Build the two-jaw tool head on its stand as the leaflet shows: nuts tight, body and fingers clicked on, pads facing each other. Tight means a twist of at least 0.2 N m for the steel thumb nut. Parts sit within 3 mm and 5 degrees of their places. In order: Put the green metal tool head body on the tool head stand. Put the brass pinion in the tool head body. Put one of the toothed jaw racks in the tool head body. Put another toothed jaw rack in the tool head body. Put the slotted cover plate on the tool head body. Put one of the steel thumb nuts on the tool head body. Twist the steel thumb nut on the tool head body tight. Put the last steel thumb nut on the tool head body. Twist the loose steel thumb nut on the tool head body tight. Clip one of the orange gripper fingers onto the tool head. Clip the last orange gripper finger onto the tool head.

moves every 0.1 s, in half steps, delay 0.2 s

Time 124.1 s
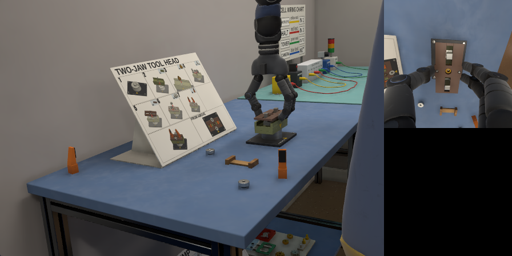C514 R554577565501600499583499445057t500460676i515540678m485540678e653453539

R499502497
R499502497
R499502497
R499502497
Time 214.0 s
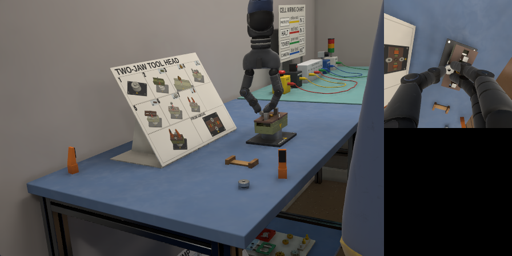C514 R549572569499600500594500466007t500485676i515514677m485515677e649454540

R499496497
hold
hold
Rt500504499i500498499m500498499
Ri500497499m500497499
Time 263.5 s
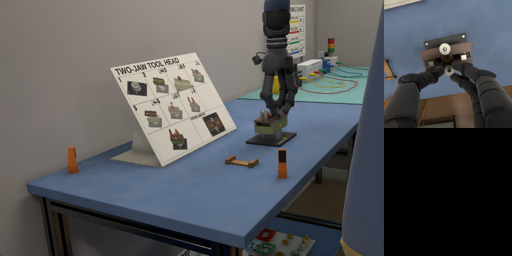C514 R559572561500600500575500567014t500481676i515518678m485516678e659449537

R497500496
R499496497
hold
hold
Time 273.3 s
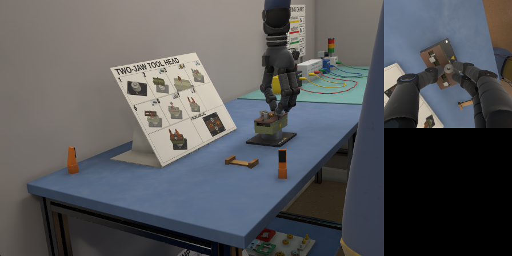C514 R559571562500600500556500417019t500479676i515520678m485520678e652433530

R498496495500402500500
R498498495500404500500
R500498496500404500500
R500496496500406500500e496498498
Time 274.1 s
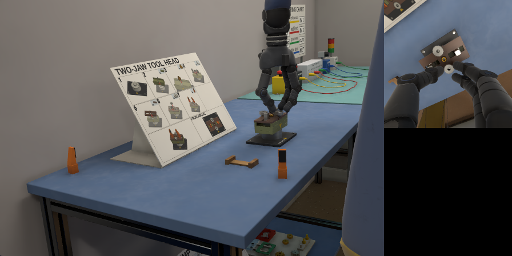C514 R559571561500600500588500547019t500479676i515520678m485520678e647426525

R500496496500408500500e502508505
R500498496500422500500e504514509
R502502496500446500500e512526515
R501504498500472500500e513532518
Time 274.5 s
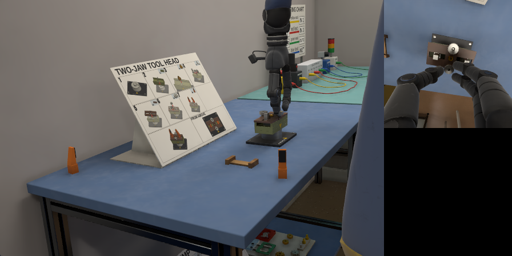C514 R560571561500600500537500593019t500479676i515520678m485520678e648426525

R499504497500490500500e511532519
R499502497e504522513
Re501512507
hold
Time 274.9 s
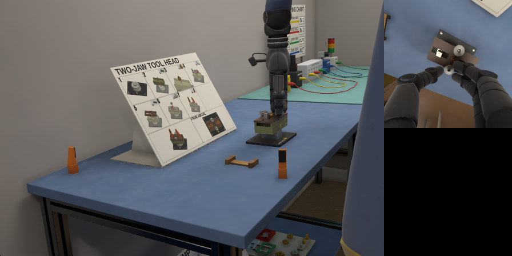C514 R560572561500600500519500598019t500479676i515520678m485520678e651431528

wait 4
Rt500504500i500496500m500496500
hold
Ri500496500
Rt500499500i500495500m500501500
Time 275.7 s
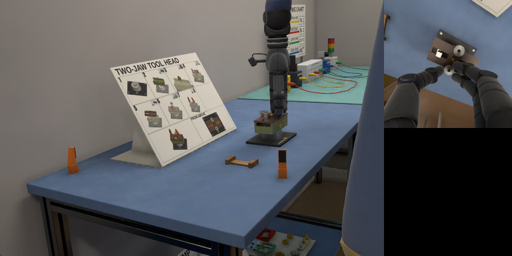C514 R560572561500600500520500598018t500479676i515520678m485520678e651431529

Rt500502499i500499499m500498499
Rt500505498i500497499m500496499
R500498496i500499499m500496499
Rt500504499m500497499
hold
Ri500498499
R499498497
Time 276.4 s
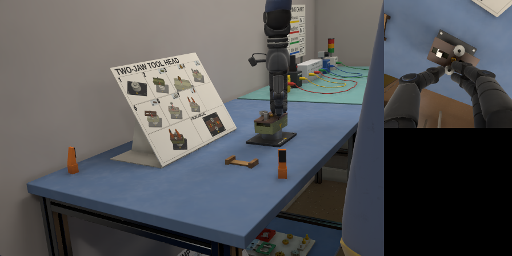C514 R560572561500600500520500598013t500482676i515517678m485518678e651431529

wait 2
R499498497500514500500e511526514
R499498497500534500500e525550526
R496500498500556500500t500503499m500497499e538582540
R498500499500572500500i500498500e537592541
R500500500500580500500m500496499
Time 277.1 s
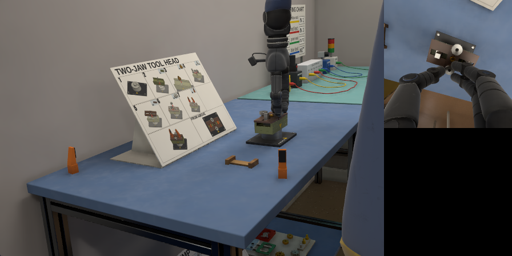C514 R560572561500600500536500593011t500483676i515516677m485517678e654436531

R499500497501582498500
R497500496501582498500t500503499m500498500
R496500498502582501500t500504499
R498500499502582501500
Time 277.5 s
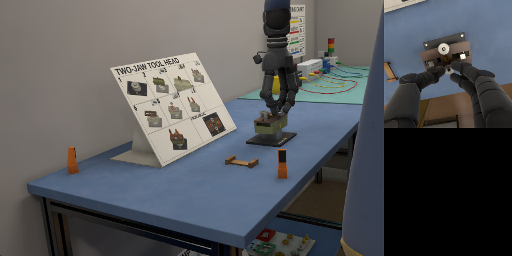C514 R559572561500600500582500557010t500483676i515515677m485515677e659448536

R499500497500582500500t500503499m500498499e499514506
R501502498500582500500i500498499m500497499e495502502
R499502497500582500500
R501500498500582500500
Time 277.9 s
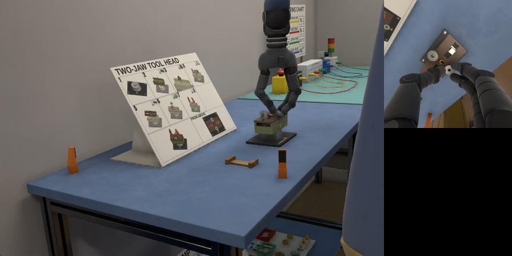C514 R559572562500600500600500508010t500483676i515515677m485516677e660452538

R501502498500582500500e504520506
R499500497500584500500
R499500497500582500500
R501502498500582500500e503522508
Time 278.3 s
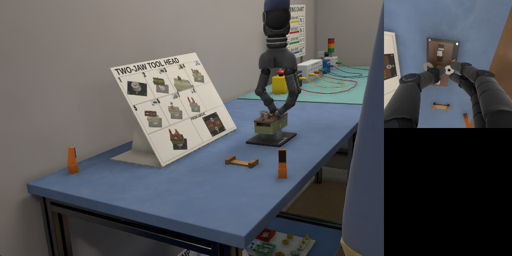C514 R559572562500600500582500442009t500483676i515514677m485515677e661454538

R501502498500582500500
R502502496500582500500e501506503
R502502496500582500500e496488495
R500502496500582500500
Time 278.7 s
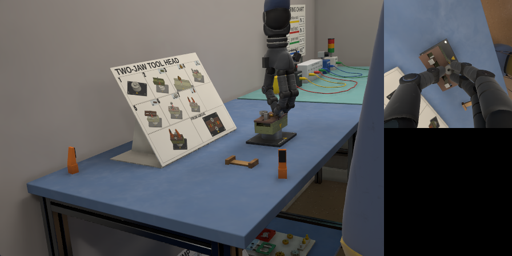C514 R560572563500600500534500406009t500483676i515514677m485515677e662458540

R500502496500582500500e503512504
R502502496500582500500
R500502496500582500500e502514505
R500502496500582500500e496492498
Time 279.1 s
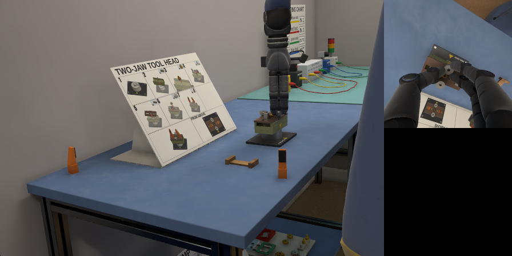C514 R560572563500600500474500403009t500483676i515514677m485514677e662456539

R500502496500582500500e496492498
R500502496500582500500
R500502496500582500500e504520506
R500502496500582500500
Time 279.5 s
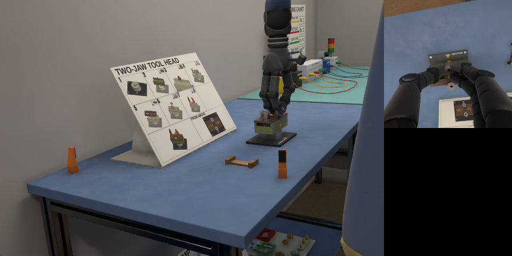C514 R560572562500600500424501436009t500483676i515514677m485514677e662455539

R499502493500582500500e501508503
R498502495500582500500e499504502
R498502495500582500500
R498502495502582501500e498496499
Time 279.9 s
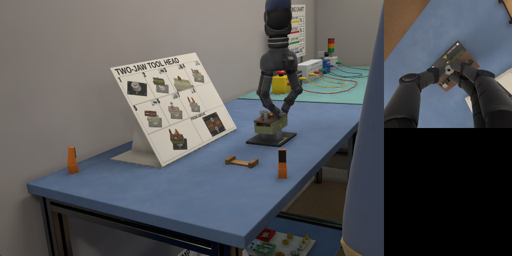C514 R561572562501600500400501491009t500483676i515514677m485515677e663458539

R498502495502582501500e496484495
R498502495500582500500
R498502495499582502500e502518505
R497504496499582502500
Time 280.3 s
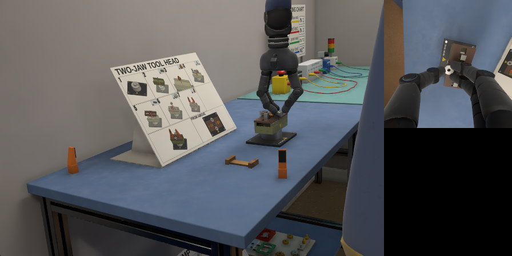C514 R561572562501600501410500543009t500483676i515514677m485515677e662456539

R497502496500580500500
R497502496500564500500e500514504
R497504496500544500500
R497502496502522501500
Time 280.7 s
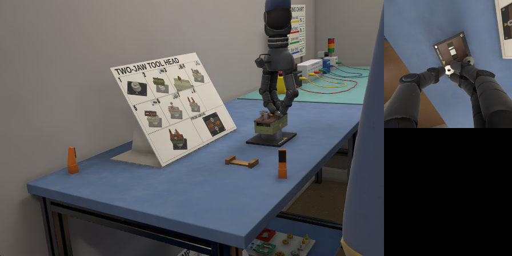C514 R561572561500600500451500587009t500483676i515514677m485515677e663459540

R499502497500508500500
R499502497500502500500
hold
hold
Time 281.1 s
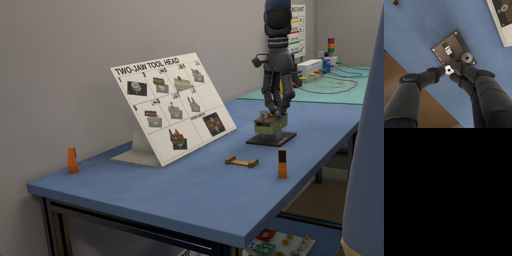C514 R560572561500600500470500595009t500483676i515514677m485515677e663459540

R497500496i500499500m500499500
R497498496t500500501i500502501m500501500
R499496497t500497501i500505501m500504501
R499494497500498500500t500496501i500505501m500505501
R499492497500484500500t500495500i500505501
R497492496500466500500t500497500
R499492497500440500500t500499500m500501500e497488496
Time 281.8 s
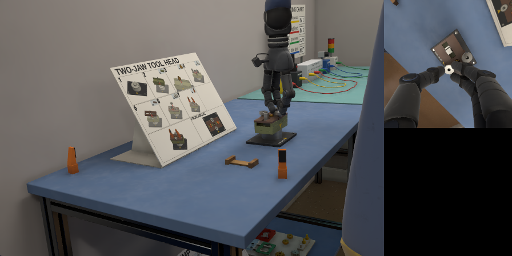C514 R561572561500600500469500595014t500481676i515518677m485518678e663459540

R501496498500418500500e497488496
R501496498500406500500
R501496498500406500500e496486495
R500496500500406500500
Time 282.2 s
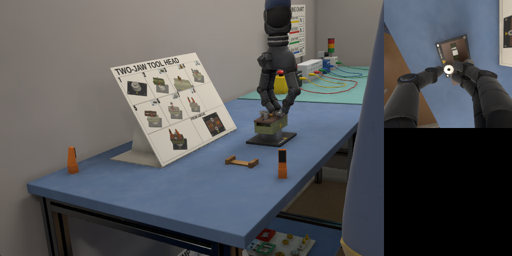C514 R561571561500600500433500574019t500478677i515520678m485520678e663457539

R498496499500406500500
R501498498501406498500e491484495
R501498498501406498500
R498496499500406500500e492482494
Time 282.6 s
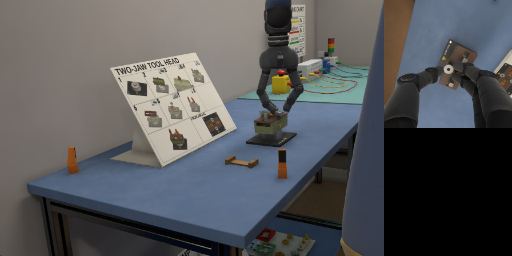C514 R561571562500600500401500512019t500479677i515520678m485520678e662453538

R498496499500404500500
R498496499500406500500
R499498497500402500500e489484495
R498498499500400500500
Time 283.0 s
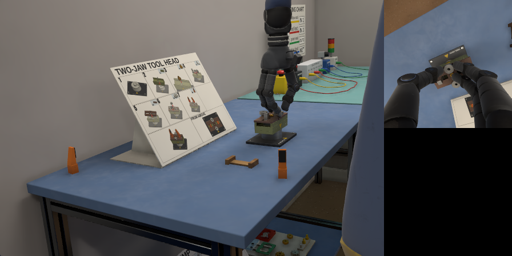C514 R560571562500600500417501444019t500479677i515520678m485520678e660448536

R496496498500402500500e486480493
R497498496500402500500
R497496496500402500500e488480492
R497496496500402500500
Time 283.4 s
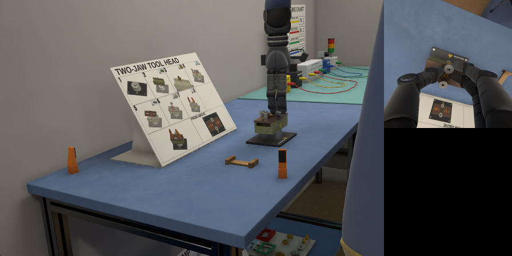C514 R560571563500600500477500403019t500479677i515520678m485520678e658444535

R497496496500400500500
R497496496500400500500e485478490
R499496497500400500500
R498496495502400501500e483476489
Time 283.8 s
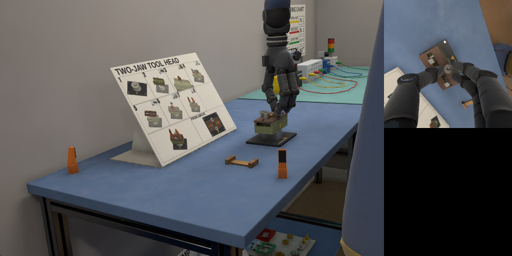C514 R560571562500600500540500408019t500479677i515520678m485520678e655439533

R498498495502400501500
R500496496500402500500
R500498496500402500500e480478487
R500496496500402500500
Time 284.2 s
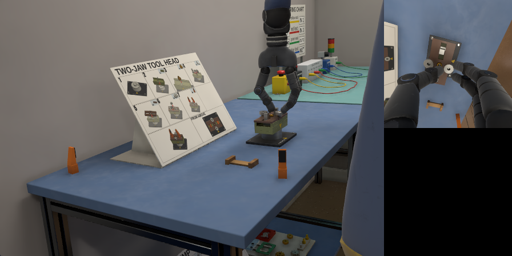C514 R559571562500600501592500461019t500479677i515520678m485520678e652433529

R500494496500402500500
R500496496500404500500
R500496496500404500500e492496498
R502498496501404498500e498504504
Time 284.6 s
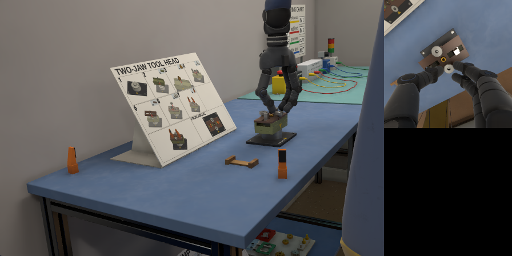C514 R560571561500600500591500542019t500479677i515520678m485520678e648427526

R500498496500410500500e502508505
R500500496500428500500e508518511
R500502496500450500500e513528518
R501504498500474500500e512532520
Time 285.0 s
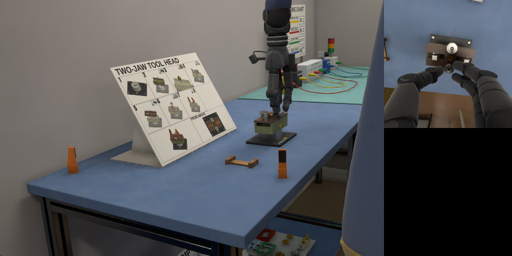C514 R560571561500600500542500591019t500479677i515520678m485520678e648426525

R498504499e510528516
Re505522512
hold
R500496496
